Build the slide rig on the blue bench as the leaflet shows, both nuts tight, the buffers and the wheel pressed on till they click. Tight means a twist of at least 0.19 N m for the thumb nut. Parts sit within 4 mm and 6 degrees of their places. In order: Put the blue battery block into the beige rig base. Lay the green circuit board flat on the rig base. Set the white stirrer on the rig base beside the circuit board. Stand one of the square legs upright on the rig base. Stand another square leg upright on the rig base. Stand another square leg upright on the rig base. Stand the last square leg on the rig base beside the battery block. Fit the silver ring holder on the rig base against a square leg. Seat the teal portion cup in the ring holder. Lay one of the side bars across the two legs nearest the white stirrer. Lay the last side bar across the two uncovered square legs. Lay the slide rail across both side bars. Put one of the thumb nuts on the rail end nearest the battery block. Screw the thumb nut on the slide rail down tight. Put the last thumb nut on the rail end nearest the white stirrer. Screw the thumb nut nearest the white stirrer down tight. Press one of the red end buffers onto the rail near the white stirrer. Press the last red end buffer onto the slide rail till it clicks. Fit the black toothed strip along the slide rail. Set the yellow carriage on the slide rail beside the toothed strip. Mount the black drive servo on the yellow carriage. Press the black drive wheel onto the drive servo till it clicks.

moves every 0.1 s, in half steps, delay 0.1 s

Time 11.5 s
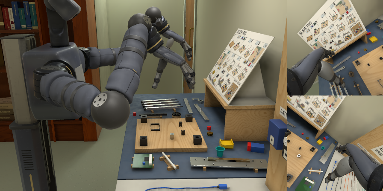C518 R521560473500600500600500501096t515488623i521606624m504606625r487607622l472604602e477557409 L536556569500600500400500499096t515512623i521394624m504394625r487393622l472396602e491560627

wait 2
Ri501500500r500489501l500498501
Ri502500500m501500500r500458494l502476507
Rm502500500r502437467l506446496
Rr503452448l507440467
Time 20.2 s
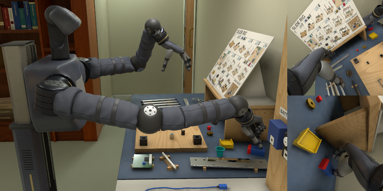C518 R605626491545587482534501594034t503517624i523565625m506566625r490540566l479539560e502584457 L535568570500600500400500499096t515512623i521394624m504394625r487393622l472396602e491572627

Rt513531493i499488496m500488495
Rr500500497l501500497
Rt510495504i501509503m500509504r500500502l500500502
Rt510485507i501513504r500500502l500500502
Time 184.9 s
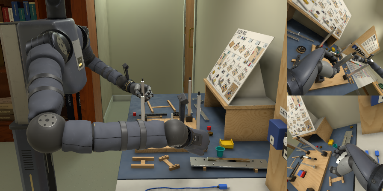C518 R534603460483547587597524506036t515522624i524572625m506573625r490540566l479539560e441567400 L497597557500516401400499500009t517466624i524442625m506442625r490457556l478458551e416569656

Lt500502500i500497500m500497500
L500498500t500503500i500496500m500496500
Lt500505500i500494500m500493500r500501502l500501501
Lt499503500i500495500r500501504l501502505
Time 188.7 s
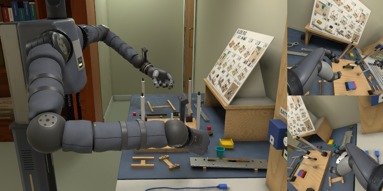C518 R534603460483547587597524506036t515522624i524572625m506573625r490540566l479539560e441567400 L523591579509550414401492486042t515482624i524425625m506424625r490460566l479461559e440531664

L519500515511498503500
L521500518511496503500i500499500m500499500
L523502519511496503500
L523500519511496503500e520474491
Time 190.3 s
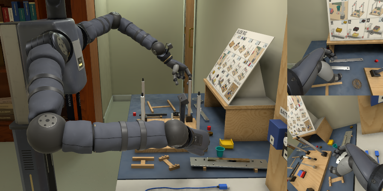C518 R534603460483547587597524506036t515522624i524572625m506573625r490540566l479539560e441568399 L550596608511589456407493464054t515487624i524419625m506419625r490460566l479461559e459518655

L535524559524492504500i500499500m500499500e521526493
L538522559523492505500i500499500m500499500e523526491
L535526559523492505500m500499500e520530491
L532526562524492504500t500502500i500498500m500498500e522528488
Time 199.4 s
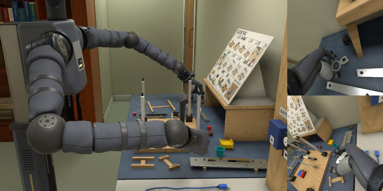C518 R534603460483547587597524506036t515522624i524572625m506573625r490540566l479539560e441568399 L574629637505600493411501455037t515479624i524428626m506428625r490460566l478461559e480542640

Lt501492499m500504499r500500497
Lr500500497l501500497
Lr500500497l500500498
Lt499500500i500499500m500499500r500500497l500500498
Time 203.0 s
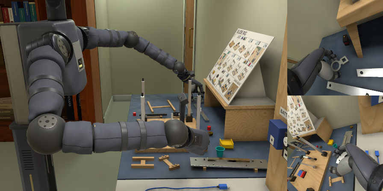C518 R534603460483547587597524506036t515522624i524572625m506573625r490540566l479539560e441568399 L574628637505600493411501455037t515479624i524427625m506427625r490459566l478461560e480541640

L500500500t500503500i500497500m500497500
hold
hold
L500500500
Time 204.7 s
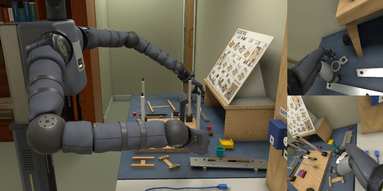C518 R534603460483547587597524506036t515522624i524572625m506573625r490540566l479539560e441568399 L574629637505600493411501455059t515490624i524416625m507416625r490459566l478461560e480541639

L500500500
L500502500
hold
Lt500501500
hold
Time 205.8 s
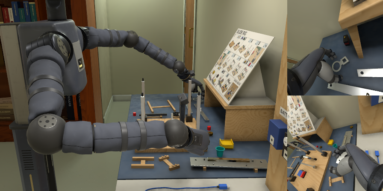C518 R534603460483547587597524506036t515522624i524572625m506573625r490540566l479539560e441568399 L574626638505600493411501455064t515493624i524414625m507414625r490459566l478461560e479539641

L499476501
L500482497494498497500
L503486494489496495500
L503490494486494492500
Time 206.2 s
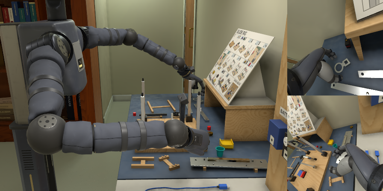C518 R534603460483547587597524506036t515522624i524572625m506573625r490540566l479539560e441568399 L574622637507599490411501454064t515493624i524414625m507414625r490459566l478461560e478538643

L504492493484492490500
L504494490483492492500
L503494491483494492500
L504494493481494490500e490500507
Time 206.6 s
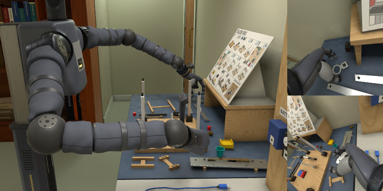C518 R534603460483547587597524506036t515522624i524572625m506573625r490540566l479539560e441568399 L575620635514597479414501449064t515493624i524414625m507414625r490459566l478461560e475539645

L504494493483492489500
L504494493486492492500
L503494494487496493500
L503496494490496496500
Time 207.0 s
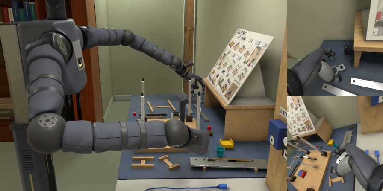C518 R534603460483547587597524506036t515522624i524572625m506573625r490540566l479539560e441567399 L577618633522592468417501444064t515493624i524414625m507414625r490459566l478461560e474539646

L500500497494498497500
L501500499
hold
hold
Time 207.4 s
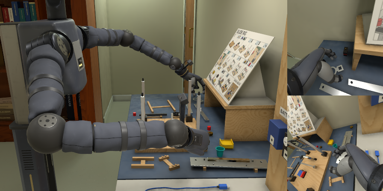C518 R534603460483547587597524506036t515522624i524572625m506573625r490540566l479539560e441567399 L577618632524591465417500444064t515493624i524414625m507414625r490459566l478461560e474540646

hold
Li499499500m500501500
Lt500505501i498494501m499511498
Lt500512501i495487501m498533480
Lt500516499i494486499m499539461
Lt500513498i494489497m501526459
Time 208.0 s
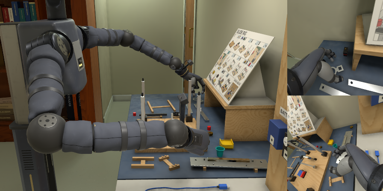C518 R534603460483547587597524506036t515522624i524572625m506573625r490540566l479539560e441567399 L577618632524591465417500444066t515502625i520402626m505440612r490459566l478461560e474540646

hold
Lm501503490
Lm500500494
hold
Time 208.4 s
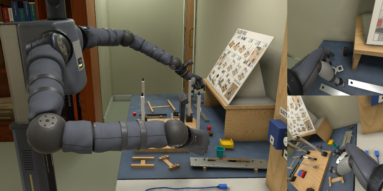C518 R534603460483547587597524506036t515522624i524572625m506573625r490540566l479539560e441567399 L577618632524591465417500444069t515512623i516399625m506457578r490459566l478461560e474540646

hold
hold
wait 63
L500504500t500496501i499500500
L501510499t500492501i499503500
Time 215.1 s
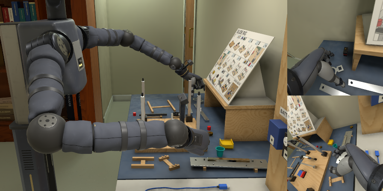C518 R534603460483547587597524506036t515522624i524572625m506573625r490540566l479539560e441567399 L577618632524591465417500444069t515511623i515399625m506456574r490459566l478461560e474540646

L501516499t500486501i500511500
L503518500t500494501i500504501m500500499
L504522499499502499500t500498500i500501500m501500500
L506524497t500493500i500507500
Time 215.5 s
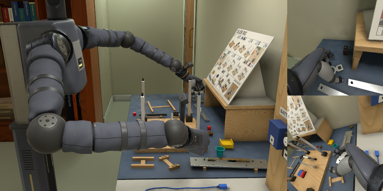C518 R534603460483547587597524506036t515522624i524572625m506573625r490540566l479539560e441567399 L578622632524591465417500444056t515501625i515405626m506456574r490459566l478461560e475542644

L504522499500502500500t500490499i500509499m500500501
L501522501t500490499i500509499
L500520500t500489500i500510500
L500516500t500497500i500503500
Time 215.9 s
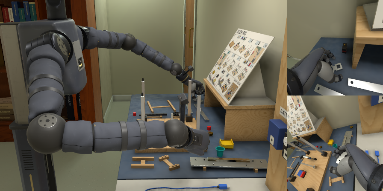C518 R534603460483547587597524506036t515522624i524572625m506573625r490540566l479539560e441567399 L578627632523591465417500445037t515488624i515418625m506456575r490459566l478461560e477545642

L499512501t500493500i500506500m500500498r500500499l501499499
L500508500t500498500m500501500r500500501l501500500
L500504500t500497500r500500501
Lt500498500i500503500r499500500
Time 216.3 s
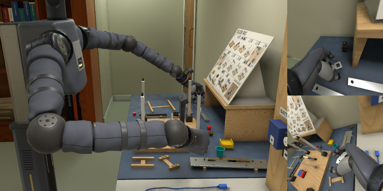C518 R534603460483547587597524506036t515522624i524572625m506573625r490540566l479539560e441567399 L578629632523591465417500445029t515484624i515423625m506457574r490460566l479461559e477546642

Lt501493499i501508499m500500498r500500498l500499498
Lt500499500i500502500m500499500r500501500l499500500
Lt500502500i500497500r500500501l500500501
hold
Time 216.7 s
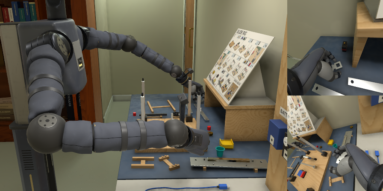C518 R534603460483547587597524506036t515522624i524572625m506573625r490540566l479539560e441567399 L578629632524591465417500445025t515481624i515426625m506456574r490460566l478461559e477546642

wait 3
Lt500497500i500503500
Lt500495500i500504500
Li500504500
Lt500496500i500504500
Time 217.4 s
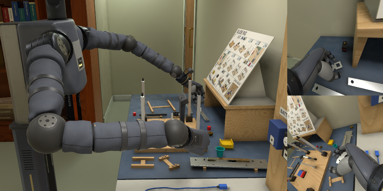C518 R534603460483547587597524506036t515522624i524572625m506573625r490540566l479539560e441567399 L578629632524591465417500445023t515479624i515426625m506456574r490460566l479461560e477546642

Lt500497500i500504500
Lt500497500i500504500
Lt500497500i500504500
Lt500497500i500504500
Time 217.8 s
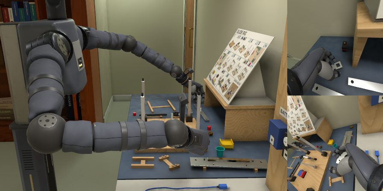C518 R534603460483547587597524506036t515522624i524572625m506573625r490540566l479539560e441567399 L578629632524591465417500445017t515476624i516431625m506456574r490460566l479461560e477546642

Lt500497500i500504500
Lt500497500i500504500
Lt500496500i500504500
Lt499500500i500501500
Lt500496499i500505498m500500499r500500499l500500499
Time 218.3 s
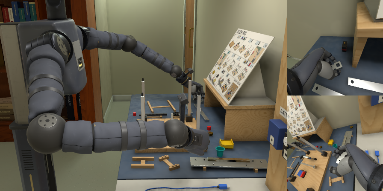C518 R534603460483547587597524506036t515522624i524572625m506573625r490540566l479539560e441567399 L578629632524591465417500445012t515473624i516435626m506456574r490460566l479461560e477546642

Lt501491498i501509497m500500497r500500497l500500497
Lt501489497i501510497l501500497
Lm500500497r500500497
Lt501489497i501510497m500500497r500500497l501499497
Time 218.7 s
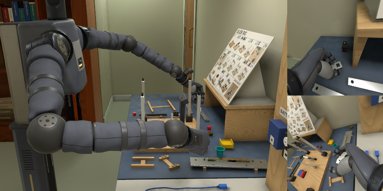C518 R534603460483547587597524506036t515522624i524572625m506573625r490540566l479539560e441567399 L578629632523591465417500445011t515472624i515436625m506456572r490460564l479461557e477546642

Lm500500497r500500497
Lm500500497r500500497l500500498
L500498500m500500497r500500497l500500498
L500494500
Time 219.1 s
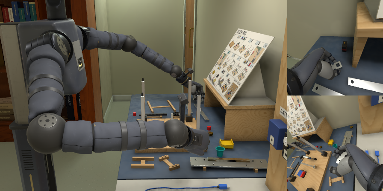C518 R534603460483547587597524506036t515522624i524572625m506573625r490540566l479539560e441567399 L578629632523591465417500445011t515472624i515436625m506456568r490460560l479460554e477546642

L500490500m500500497r500499497l500499498
L499484501
L497478503m500500497l500499499e497480509
L494476500
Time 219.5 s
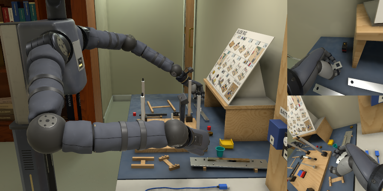C518 R534603460483547587597524506036t515522624i524572625m506573625r490540566l479539560e441568399 L578627632524591465417500445011t515472624i515436625m507456565r490459557l479459552e476544643

L491478497m500499498r500499499l500499499
L490480499
L493484502
L496488499r499498499
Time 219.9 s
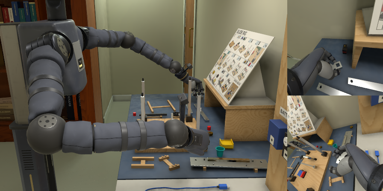C518 R534603460483547587597524506036t515522624i524572625m506573625r490540566l479539560e441568399 L576622632524591465417500445011t515472624i515436625m507455562r490458556l478458551e474541646

L499490499
hold
hold
hold
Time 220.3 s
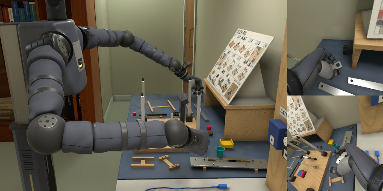C518 R534603460483547587597524506036t515522624i524572625m506573625r490540566l479539560e441568399 L576621632524591465417500445011t515472624i515436625m507455562r490457555l478458551e474541646

L494486497
L486470495
L480454492
L476446490
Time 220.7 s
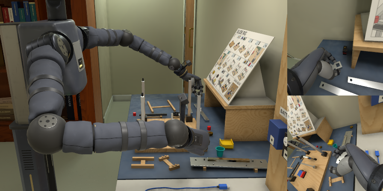C518 R534603460483547587597524506036t515522624i524572625m506573625r490540566l479539560e441568399 L574616631524591465417500445011t515472624i515436625m507455562r490457555l478458551e470538649

L473442488
L472440486e469470523
L472440486e468470522
L472440486e471476519
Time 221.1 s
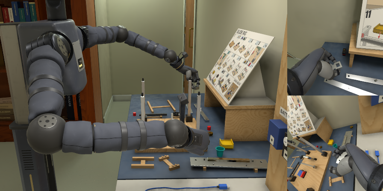C518 R534603460483547587597524506036t515522624i524572625m506573625r490540566l479539560e441567399 L569603628524591465417500445011t515472624i515436625m507455562r490457555l478458551e463532654

L473444479500502500500e472480515
L474446472500504500500
L473450465499506501500
L471452461499508501500t500490497
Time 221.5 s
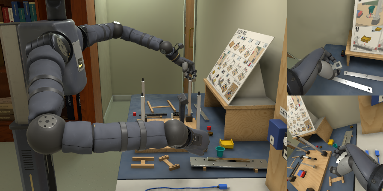C518 R534603460483547587597524506036t515522624i524572625m506573625r490540566l479539560e441568399 L563591623524590465416501446011t515471624i515436625m507455562r490457555l478458551e457528657

L470456459500508500500
L471454458500506500500
L473454459499506501500
L471454461499508501500
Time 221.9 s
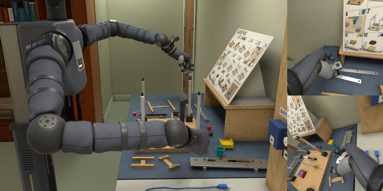C518 R534603460483547587597524506036t515522624i524572625m506573625r490540566l479539560e441568399 L556581614522590463413501450011t515472624i515436625m507455562r490457555l478458551e454526659

L471454464501508501500
L471454466501508501500
L471456464500508500500e493482502
L471462458500506500500
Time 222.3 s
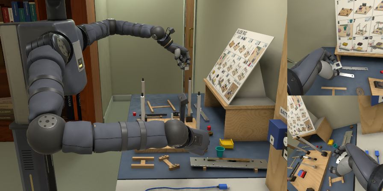C518 R534603460483547587597524506036t515522624i524572625m506573625r490540566l479539560e441567399 L550571606519591462411500455011t515472624i515436625m507455562r490457555l478458551e451523660

L472474451500506500500
L472486448499508501500
L471488447499508501500
L468486444500508500500
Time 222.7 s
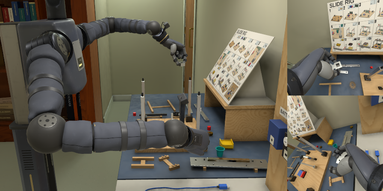C518 R534603460483547587597524506036t515522624i524572625m506573625r490540566l479539560e441567399 L543566596517591461408500460011t515472624i515436625m507455562r490457555l478458551e452521659

L467484445500508500500
L468484444500508500500
L471488444500508500500e518484490
L472490442499508501500e521482487
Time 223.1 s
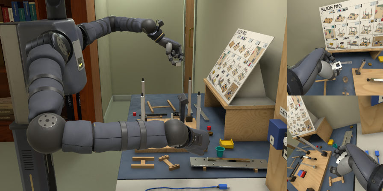C518 R534603460483547587597524506036t515522624i524572625m506573625r490540566l479539560e441567399 L536563583515591461406501465011t515472624i515436625m507455562r490457555l478458551e456519657

L472490445499508501500e521484487
L470490448500510500500
L470488445500510500500
L469490442500508500500
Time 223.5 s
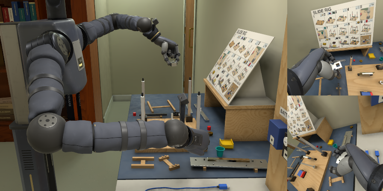C518 R534603460483547587597524506036t515522624i524572625m506573625r490540566l479539560e441567399 L530560571512591459404500471011t515472624i515436625m507455562r490457555l478458551e461516654

L469492440500508500500
R500500500 L469496440500508500500
L469500440499508501500e536480468
L469504440499508501500e538480464
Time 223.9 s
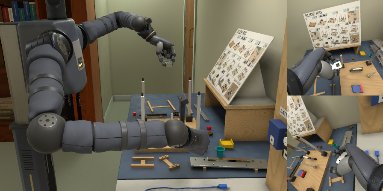C518 R534603460483547587597524506036t515522624i524572625m506573625r490540566l479539560e441567399 L523559558510591459403500477011t515472624i515436625m507455562r490457555l478458551e469512648

L472502440500508500500e539484460
L475502440500508500500e540486458
L477500441500508500500e539484457
L475500442500508500500
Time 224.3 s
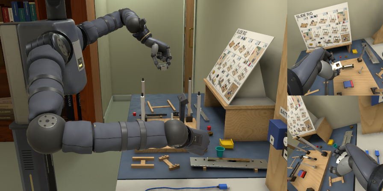C518 R534602460483547587597524506036t515522624i524572625m506573625r490540566l479539560e441567399 L517560545507591458401500483011t515472624i515436625m507455562r490457555l478458551e477509639

L474502441500508500500
L474504441500508500500
L472504440500508500500
L469502440500508500500e532486442
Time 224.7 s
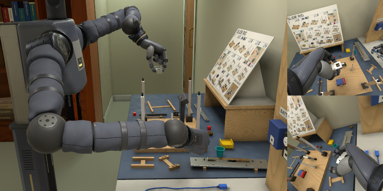C518 R534603460483547587597524506036t515522624i524572625m506573625r490540566l479539560e441567399 L512560532505591458401500489011t515472624i515436625m507455562r490457555l478458551e486507628

L471502438500508500500e529484439
L471500438500508500500e529488439
L469500440497508500500e527490437
L468504441497508500500e525494437
